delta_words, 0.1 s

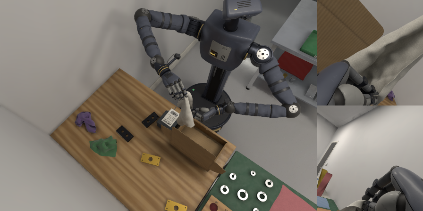R 78 885 490, 48 57 -67, 18 -81 -56, 0, tips 15 43 124, 21 54 126, 3 48 126, -13 47 122, -28 49 109. L 138 1128 529, -89 9 44, 44 0 90, 0, tips 14 -44 125, 21 -51 126, 5 -50 126, -12 -47 122, -28 -49 109. Base. Camera 1386, -4 89 44, 100 5 0

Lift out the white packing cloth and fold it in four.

R left 15 down 4 away 12 tipaway 3 cw 2t503524489i499485494m502491495r500500500l500500500 L right 15 up 16 near 9t505472488i498518492m500508496r500500500l500500500
